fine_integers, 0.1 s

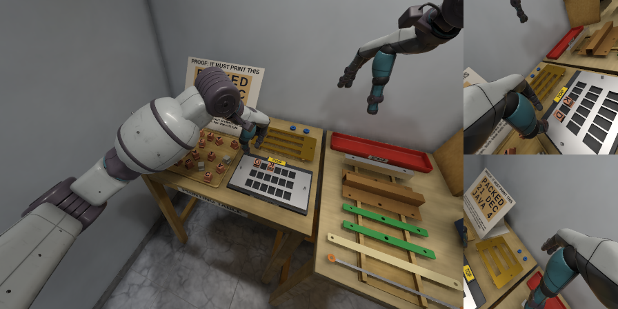R 685 -369 257, 0 0 -100, 100 0 0, 119, tips 21 -14 152, 30 130 154, 6 130 155. L 675 -93 81, 0 0 -100, -63 78 0, 12, tips 22 -35 153, 23 -82 155, 8 -55 89. Base. Head -3 46. Camera 243 -4 491, 70 -3 -72, -5 -100 0
68454,-36886,25736,22211,22208,11,11900,2126,-1353,15192,2995,12959,15360,573,13020,15451,67455,-9298,8106,-10444,29591,40,1245,2188,-3539,15308,2293,-8168,15459,829,-5479,8943,0,0,0,-496,8000

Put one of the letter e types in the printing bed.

68458,-36894,25726,22211,22210,6,11900,2126,-1344,15195,2996,12954,15362,572,13017,15452,68514,-8713,8049,-7976,30387,-76,1293,2089,-3439,15310,2310,-8088,15450,861,-5469,9153,26,8,-2,-498,7999
